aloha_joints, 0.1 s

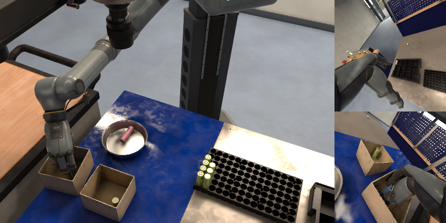R joints -12 39 38 83 58 -61 -30, 382 -692 64, 7 -1 -100, 98 -18 7, 17, tips 16 30 124, 25 64 125, 6 62 125, -14 43 57. L joints 104 47 -67 78 -103 86 -127, 606 -1 479, 0 0 -100, -100 0 0, 96, tips 17 13 122, 29 -106 123, 6 -107 125, -18 -107 121. Torso joints 696. Camera 993 -623 841, -65 25 -71, 35 94 1
[1.816, 0.823, -1.165, 1.364, -1.792, 1.503, -2.208, 1.00, 0.017, 0.013, 0.122, 0.029, -0.106, 0.123, 0.006, -0.107, 0.125, -0.018, -0.107, 0.121, -0.215, 0.688, 0.659, 1.456, 1.020, -1.068, -0.529, 0.17, 0.016, 0.030, 0.124, 0.025, 0.064, 0.125, 0.006, 0.062, 0.125, -0.014, 0.043, 0.057, 0.696]

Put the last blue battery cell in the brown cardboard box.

[1.816, 0.823, -1.165, 1.364, -1.792, 1.503, -2.208, 1.00, 0.017, 0.013, 0.122, 0.029, -0.106, 0.123, 0.006, -0.107, 0.125, -0.018, -0.107, 0.121, -0.215, 0.688, 0.659, 1.456, 1.020, -1.068, -0.529, 0.27, 0.017, 0.025, 0.124, 0.026, 0.069, 0.125, 0.006, 0.067, 0.124, -0.014, 0.042, 0.061, 0.696]
